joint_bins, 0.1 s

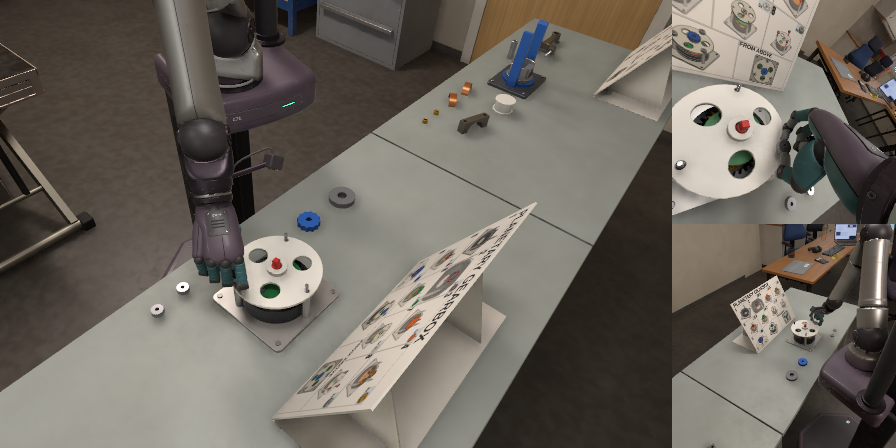R joints 43 34 13 125 -5 -15 -9, 447 -186 865, 0 0 -100, 94 -34 0, 6, tips 13 33 107, 23 64 109, 6 45 70, -10 42 63, -22 40 56. Torso joints 691. Base. Camera 941 -363 1518, -56 43 -71, 56 83 7

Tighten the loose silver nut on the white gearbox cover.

128 128 128 128 128 128 128 0 130 128 128 128 128 128 128 128 128 128 128 128 128 128 128 128 128 128 128
